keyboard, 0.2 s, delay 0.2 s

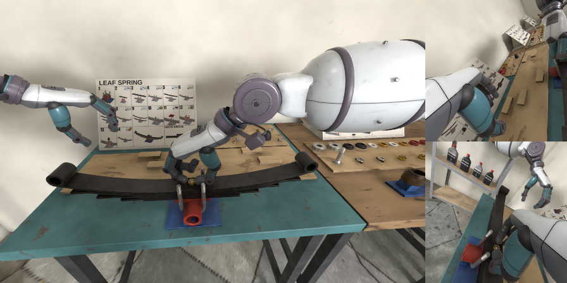R -53 301 302, -7 100 1, -99 -7 12, 6, tips 24 39 133, 27 77 135, 8 54 92. L -335 227 427, 19 97 18, -69 26 -68, 57, tips 21 -19 153, 30 -97 155, 6 -96 155. Base. Head -4 31. Camera 397, 0 52 86, 100 0 0

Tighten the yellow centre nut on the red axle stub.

R> q8 L> x1
